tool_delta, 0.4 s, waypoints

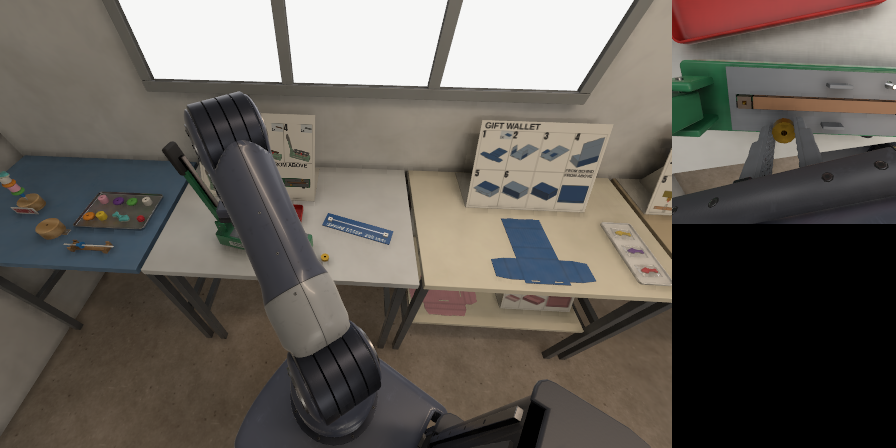R -269 712 561, 0 100 1, 100 0 6, 24. Base. Camera 1551, 0 77 64, 100 0 0

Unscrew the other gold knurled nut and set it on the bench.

R500500478500499500489 B500500500
